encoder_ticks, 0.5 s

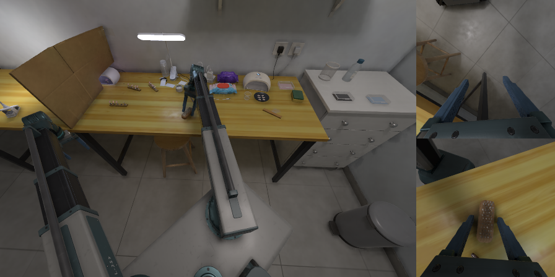R joints 32 164 139 21 -112 46, 616 -429 759, -14 48 -87, 96 28 0, 55. L joints 0 140 202 0 -90 0, 793 170 727, 0 0 -100, 0 100 0, 80. Torso joints 477. Camera 17 -51 1420, 44 -40 -80, -67 -74 0
2412,164,139,2287,778,2571,55,2048,140,202,2047,1024,2049,80,477

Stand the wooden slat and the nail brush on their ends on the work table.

2412,164,139,2287,778,2571,55,2048,140,202,2047,1024,2048,80,476
